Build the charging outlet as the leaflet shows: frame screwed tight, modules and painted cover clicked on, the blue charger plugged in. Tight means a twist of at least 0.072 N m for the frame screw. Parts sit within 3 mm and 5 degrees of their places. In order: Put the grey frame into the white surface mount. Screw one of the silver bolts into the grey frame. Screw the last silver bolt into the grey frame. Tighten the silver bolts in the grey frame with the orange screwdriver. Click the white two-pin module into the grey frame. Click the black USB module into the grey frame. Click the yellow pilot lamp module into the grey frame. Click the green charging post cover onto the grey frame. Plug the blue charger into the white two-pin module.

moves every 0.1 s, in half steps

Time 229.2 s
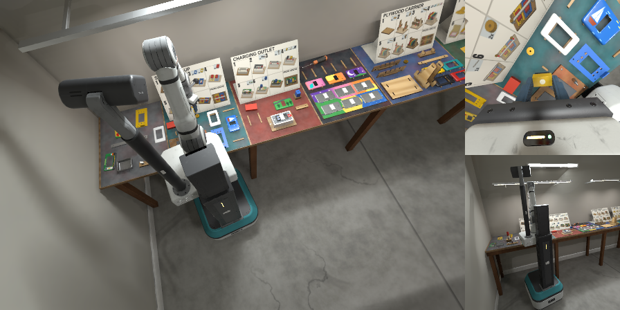C564 R418770456499600500583501445039e425631409

R640498498499522498500
R642500497499522498500
R643500499501522497500
R643500499500522496500
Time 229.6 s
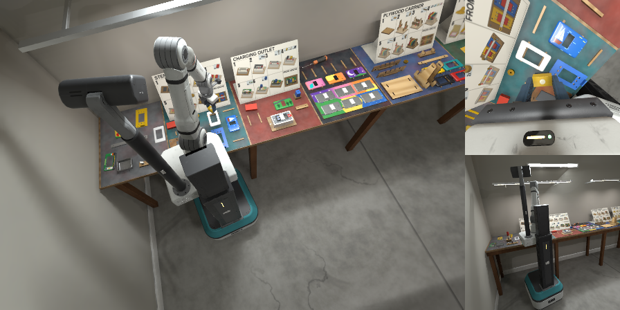C564 R446770455499600500574501433039e435631408

R643500499500522496500
R643500499499520498500
R644498501499520498500
R644498498499522498500
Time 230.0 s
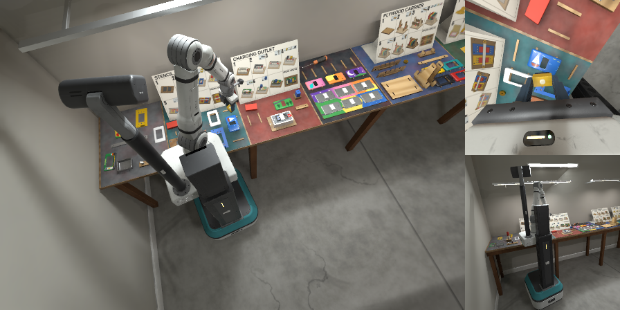C564 R474770455499600500563501423039e447632410

R644500498498522497500
R645500500501522497500
R645500500501522497500
R644500498499522498500
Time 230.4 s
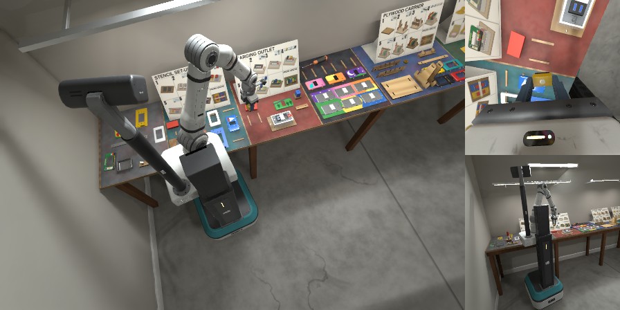C564 R502770454499600501551501414039e460636412

R644500498499520498500
R645500500499522498500
R645502500499522498500
R643508499499522498500
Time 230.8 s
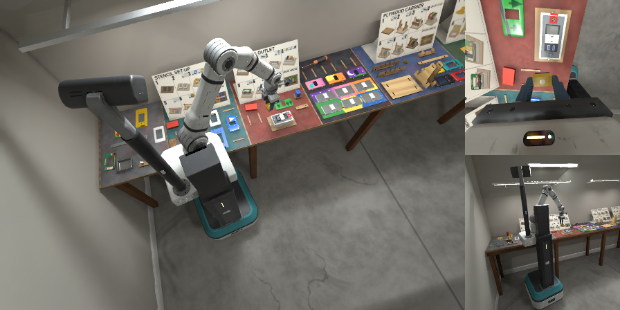C564 R530770454499600500537500407039e475643414

R635522499501524497500
R621540498501524497500
R596560500499516498500
R568572500
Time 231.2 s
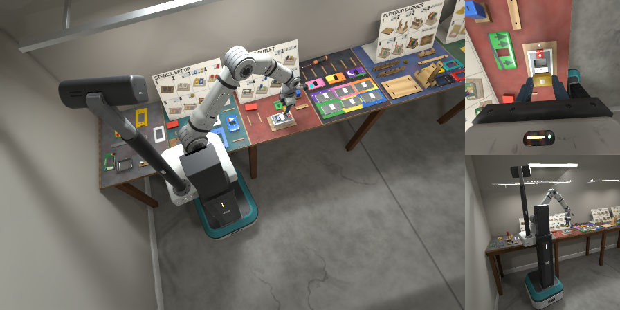C564 R552779453499600499525500403039e491655417

R539570502
R517556501
R506532501
hold
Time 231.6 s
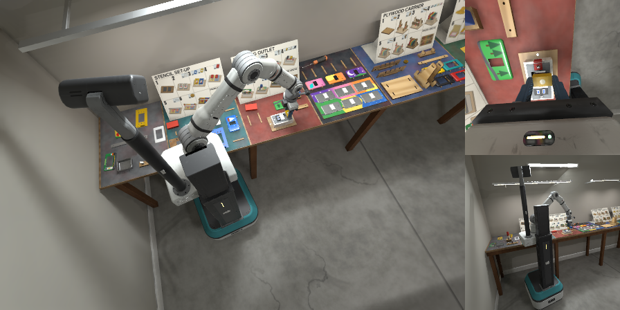C564 R555789453500600499525499403039e498663420

hold
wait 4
R498504504
R494510509
R490514511
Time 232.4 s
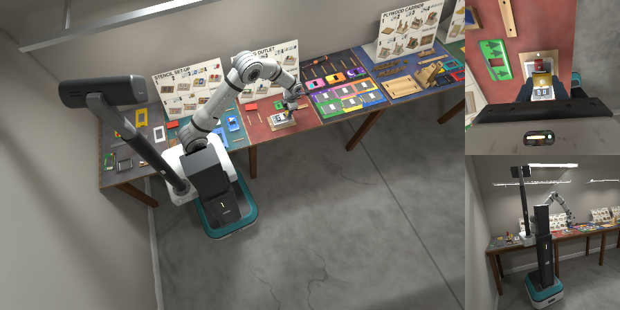C564 R555789454500600499525499403039e498664420

R489514509
R494514506
R498516501
R500518500
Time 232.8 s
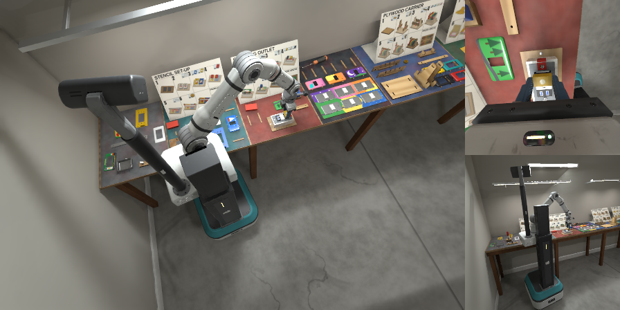C564 R553792455500600499525499403039e499665422

R500518500
R500514500
R500510500
R497506499
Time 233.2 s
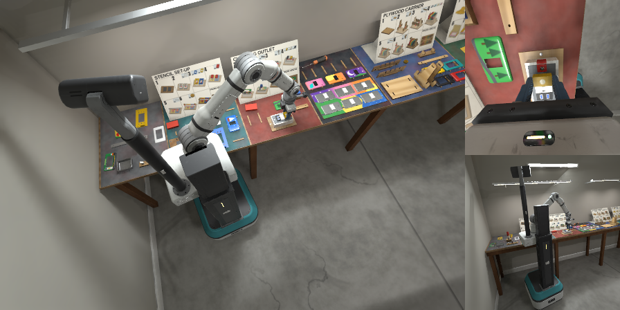C564 R553796455500600499525499403039e500667422

R497506499
R500506500
R500506500
hold
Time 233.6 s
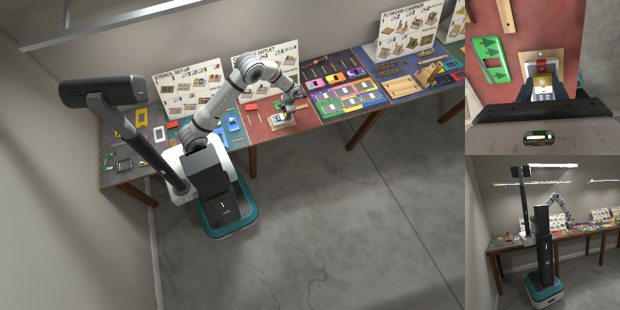C564 R553797455500600499525499403039e500667423

hold
hold
R500506500
R500510500
R500514500
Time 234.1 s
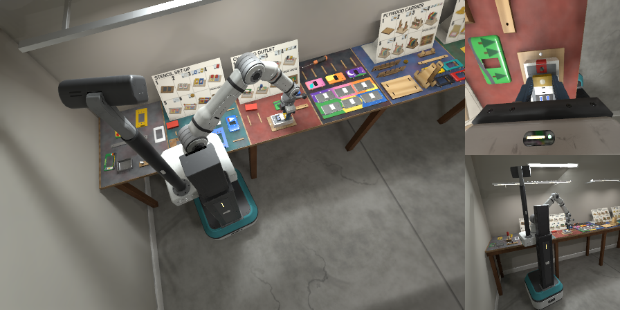C564 R553798455500600499525499403039e500668423

R501512502
hold
R501508502500500500500
hold
hold
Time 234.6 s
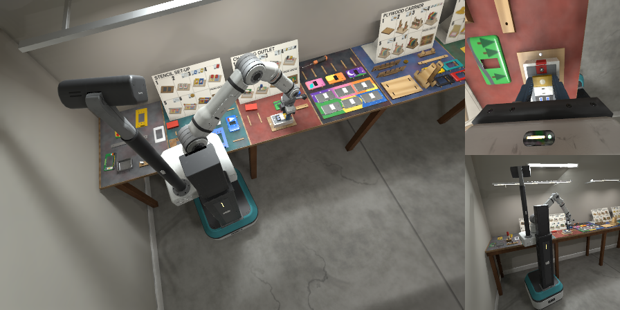C564 R553798455500600500525500403039e501668423

R501502502
R501498502
R501496502
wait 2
R501496502500500500514
R501496502500500500509
